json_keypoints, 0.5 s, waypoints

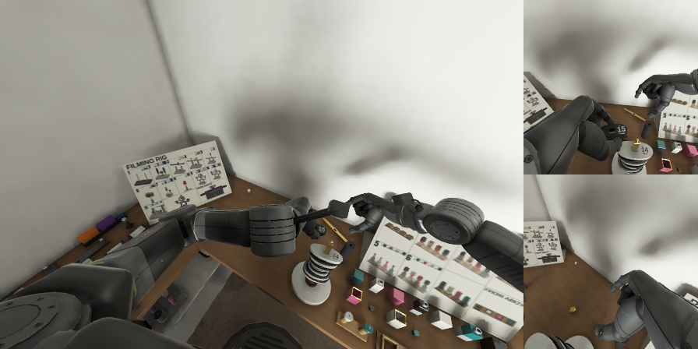R 443 -156 1044, -9 52 -85, 98 18 0, 43, tips 15 7 125, 15 86 125, 7 44 74, -10 40 66, -22 39 59. L 346 -46 1095, 11 -51 -85, -98 -21 0, 15, tips 16 -26 124, 15 -67 125, 6 -46 62, -10 -43 56, -22 -42 51. Base. Head 15 42. Camera 73 20 1496, 72 20 -66, 26 -97 0
{"right": {"points": [453.9, -219.2, 1145.4, 411.3, -161.9, 1043.9, 473.8, -150.5, 1044.0], "thumb": [15.1, 6.6, 124.6], "index": [14.8, 86.2, 125.5], "middle": [6.5, 43.9, 73.9], "ring": [-9.9, 40.1, 65.8], "little": [-21.5, 39.1, 59.2]}, "left": {"points": [333.0, 15.2, 1196.7, 329.1, -50.1, 1094.6, 363.7, -42.7, 1094.6], "thumb": [16.2, -25.6, 124.2], "index": [14.7, -66.5, 125.3], "middle": [6.5, -45.5, 62.1], "ring": [-10.1, -43.3, 56.0], "little": [-21.9, -41.8, 51.1]}, "base": [0.0, 0.0, 0.000], "head": [0.264, 0.724]}

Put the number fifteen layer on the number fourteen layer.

{"right": {"points": [453.9, -219.3, 1145.4, 411.3, -162.0, 1043.8, 473.8, -150.6, 1043.9], "thumb": [15.7, 6.8, 124.6], "index": [14.6, 86.5, 125.4], "middle": [6.5, 43.9, 74.0], "ring": [-9.9, 40.1, 65.9], "little": [-21.3, 39.1, 59.3]}, "left": {"points": [324.7, -32.7, 1189.8, 322.5, -96.6, 1087.8, 342.4, -94.2, 1087.8], "thumb": [15.2, -35.6, 122.2], "index": [15.9, -57.3, 123.1], "ring": [-10.3, -42.8, 55.5], "little": [-21.3, -41.0, 51.7]}, "head": [0.266, 0.724]}
